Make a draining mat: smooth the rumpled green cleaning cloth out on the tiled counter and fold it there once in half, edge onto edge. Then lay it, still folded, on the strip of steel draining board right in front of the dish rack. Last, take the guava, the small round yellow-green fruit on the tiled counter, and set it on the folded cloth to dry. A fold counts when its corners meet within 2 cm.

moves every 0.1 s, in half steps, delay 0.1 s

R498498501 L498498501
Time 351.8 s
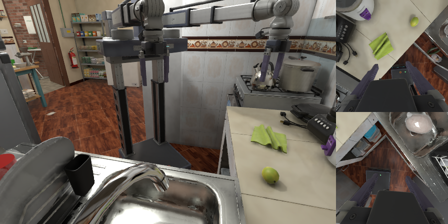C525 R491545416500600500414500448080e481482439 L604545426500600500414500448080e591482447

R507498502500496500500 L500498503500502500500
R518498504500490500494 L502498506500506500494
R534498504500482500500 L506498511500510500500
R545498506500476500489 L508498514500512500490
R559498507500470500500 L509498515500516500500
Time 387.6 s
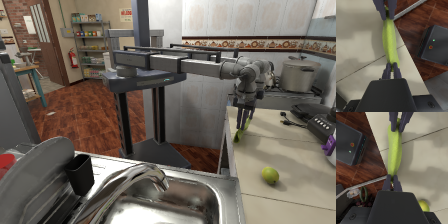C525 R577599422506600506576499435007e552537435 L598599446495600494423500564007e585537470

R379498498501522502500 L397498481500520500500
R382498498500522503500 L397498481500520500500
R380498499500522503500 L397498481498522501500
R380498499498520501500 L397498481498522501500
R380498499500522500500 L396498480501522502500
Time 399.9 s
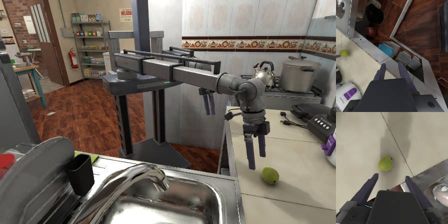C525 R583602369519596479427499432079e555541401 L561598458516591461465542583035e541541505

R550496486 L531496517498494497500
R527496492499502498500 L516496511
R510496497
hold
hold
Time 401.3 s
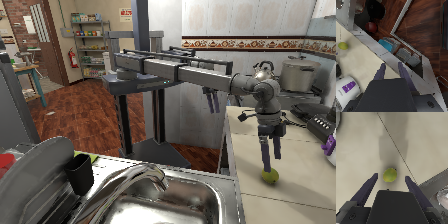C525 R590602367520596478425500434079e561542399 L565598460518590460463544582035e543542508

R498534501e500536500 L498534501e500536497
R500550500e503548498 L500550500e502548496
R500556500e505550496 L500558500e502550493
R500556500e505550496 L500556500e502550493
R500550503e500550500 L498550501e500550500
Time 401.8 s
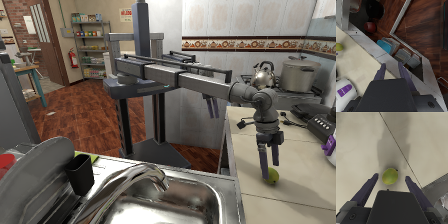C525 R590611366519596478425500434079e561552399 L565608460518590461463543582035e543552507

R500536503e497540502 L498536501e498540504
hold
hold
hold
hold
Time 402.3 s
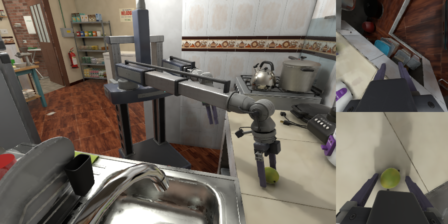C525 R590617367520595478425500434079e560557399 L564614460518590460463544582035e543557508

hold
R498498501500500500497
hold
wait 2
R500498500500500500497
hold
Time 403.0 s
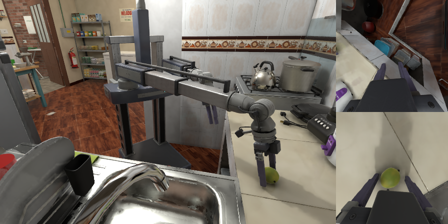C525 R590617367520595478425500434076e560557399 L564614460518590460463544582035e543557508

R500498500500500500497
hold
R498498501500500500497
hold
R498498501500500500497
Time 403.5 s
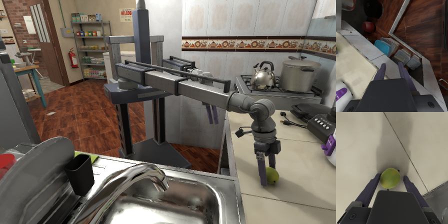C525 R590617367520596478425500434067e561557399 L564614460518590460463544582035e543557508

hold
R500498500500500500497
hold
R498498501500500500497
hold
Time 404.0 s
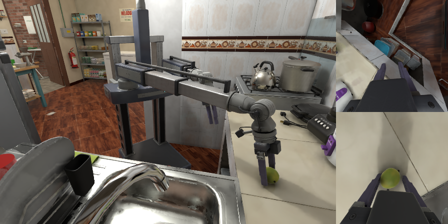C525 R590617367519596478425500434058e561557399 L564614460518590460463544582035e543557508

R498498501500500500497
hold
R500498500499500498497
hold
R498498501500500500497
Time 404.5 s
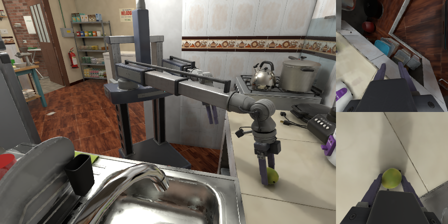C525 R590617367520596478425500434052e560557399 L564614460518590460463544582035e543557508

hold
R498498501500500500497
hold
R500498500500500500497
hold
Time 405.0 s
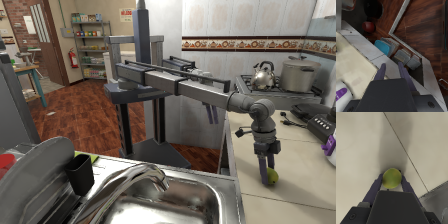C525 R590617367520596478425500433049e560557399 L564614460518590460463544582035e543557508

R500498500500500500497
hold
R500498500500500500497
hold
R500490500e501494502 L500492500e500494500
R498476501500500500497e500478503 L500478500e500478500
R498460501e500462503 L498460501e500462500
R498450501e498454501 L498452501e500454500
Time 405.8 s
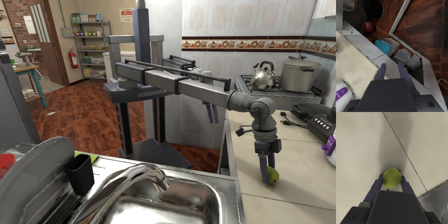C525 R590614367519596478425500434047e561554399 L565610460518590460463544582035e543554507

R498456501e500460500 L498458501e500460500
R498474501e498478501 L500476500e502478499
hold
hold
hold
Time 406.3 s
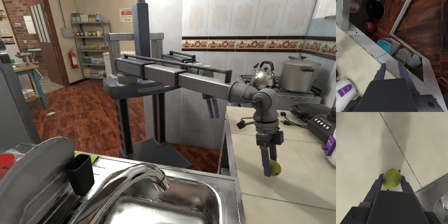C525 R590609367520596478425500434047e560549399 L565605460518590460463543582035e543549507

hold
R483496508500504500500
R464496513500506500500
R439496519500510500500
R423496525500510500500
R406496530500514500500
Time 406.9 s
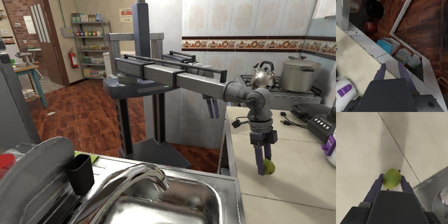C525 R582609369519596477422500437047e552549403 L565605460518590460463544582035e543549507

R393496532500516500500
R389496533500516500500
R386496530500516500500
R386496530500516500500 L498498501
R386498530501518502500
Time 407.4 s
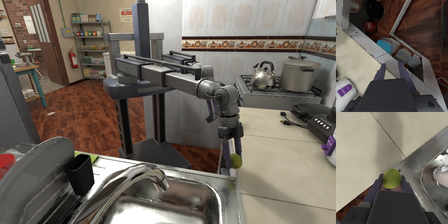C525 R556609377516595475415500448047e528549414 L565605460518590460463544582035e543549507

R385498528501518502500
R384498527501518502500
R387496524500516500500
R384496524500516500500
R385496521500516500500
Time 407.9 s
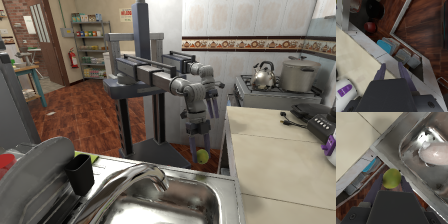C525 R528609383512595473408500460047e505549422 L564605460518590460463544582035e543549507

R385498521501516502500
R385498518501516502500
R384498517501518502500
R384496517500518500500
R383496515498518501500
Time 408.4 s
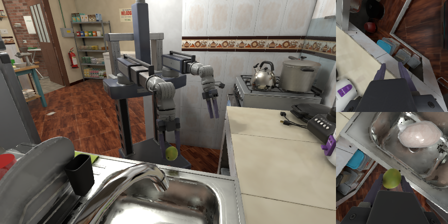C525 R500609388508596472404501474047e482549429 L564605460518590460463544582035e543549507

R384496514498516501500
R383498512501516502500
R385498511501516502500
R383498510501516502500
R383498510500516500500
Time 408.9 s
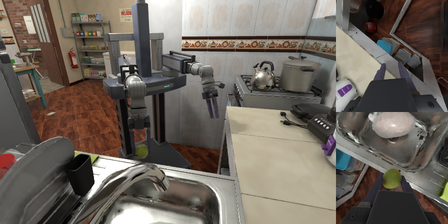C525 R474609390504596471401500486047e465549433 L564605460518590460463544582035e543549508

R384498507500518500500
R384496507500518500500
R382498505500516503500
R384498504500516503500
R384498501501516502500
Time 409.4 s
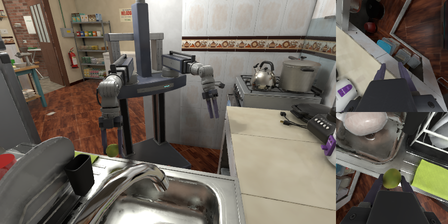C525 R443609392500596471400500501047e439549436 L564605460518590460463544582035e543549508

R383498500500516500500
R386496500500516500500
R396496500498516501500
R408496498501514502500
R428498498501510502500
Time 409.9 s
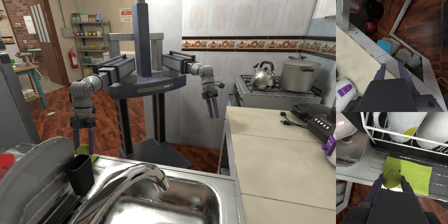C525 R416609392496595470401501514047e420549435 L564605460518590460463544582035e543549508

R446498499501508502500
R472496499
hold
R500496500
hold
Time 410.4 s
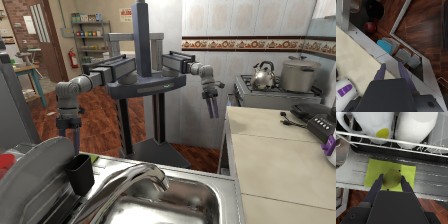C525 R406609392494596471402500519047e414549434 L564605460518590460463544582035e543549507

hold
R501502502 L501504502
R501514502e498516501 L501516502e500516500
R501528502e498530501 L501530502e500530500
R500534500e498538501 L500536500e500538500
R500528500e498532501 L500530500e500532500
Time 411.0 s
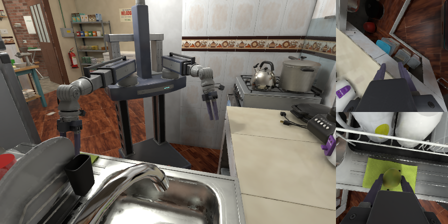C525 R406613392494596471402500519047e415553434 L564610460518590460463544582035e543553508

Le500516500
hold
R501496502
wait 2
R501498502500500500528
hold
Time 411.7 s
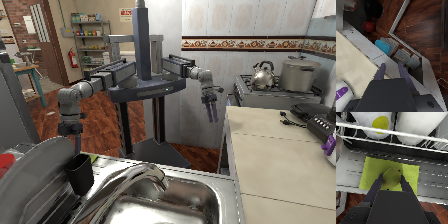C525 R406615392494596471402500519047e415555434 L564612460518590460463544582035e543555507

hold
R500498500
hold
hold
hold
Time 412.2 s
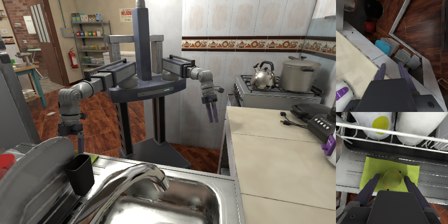C525 R406615392494596471402500519075e414555434 L564612460518590460463544582035e543555507

hold
hold
hold
hold
hold
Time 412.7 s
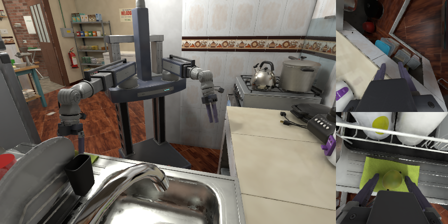C525 R406615392494596471402500519075e414555434 L564612460518590460463544582035e543555507

R503498500
hold
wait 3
R501488502e500492503 L501490502e500492500
R501474502e500476503 L501476502e500476500
R501456502e500462503 L501458502e500462500
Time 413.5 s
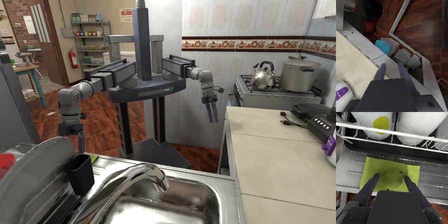C525 R406615392494596471402500519075e415555434 L564611460518590460463544582035e543555508

R500444500e501452504 L500446500e500452503
R500434500e502450509 L502434499e496450508
R500436500e502450509 L500436500e498450507
R501436502e501452507 L501438502e498452504
R500436500e500452503 L501440502e498452501
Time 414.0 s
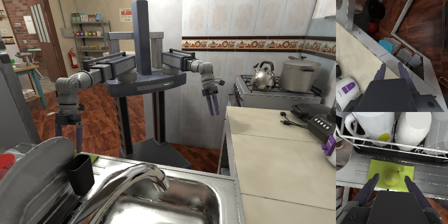C525 R406603392494595470402500519075e415544435 L564600460519589459463545581035e543544508

R501438502e500452503 L502440499e500452500
R500438500e500452503 L500440500e500452500
R503438500e500452503 L500440500e500452500
R502440499e500450500 L501442502e500450500
R501448502e499450496 L501452502e504450492
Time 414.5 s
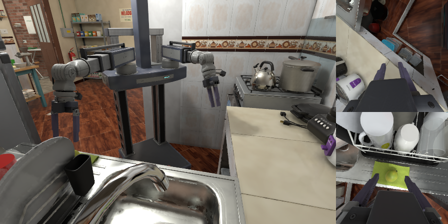C525 R406590392494595470402500519075e415529435 L564586460519589459463545581035e543529508

R500464500e498464494 L501468502e504464492
L500484500
hold
hold
hold
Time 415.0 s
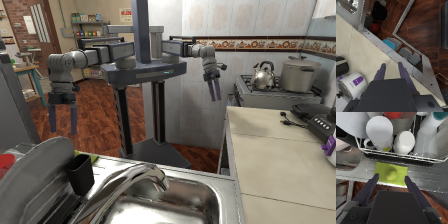C525 R406584392494596471402500519075e415524434 L564581460518590460463544582035e543524508

hold
hold
hold
hold
hold
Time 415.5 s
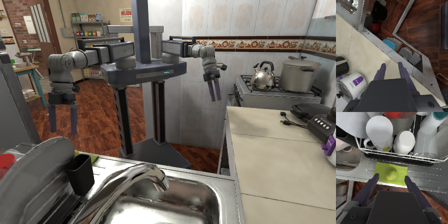C525 R406584392494596471402500519075e415524434 L564581460518590460463544582035e543524508

hold
hold
hold
hold
hold
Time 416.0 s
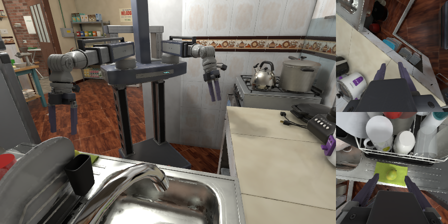C525 R406584392494596471402500519075e415524434 L564581460518590460463544582035e543524508

done
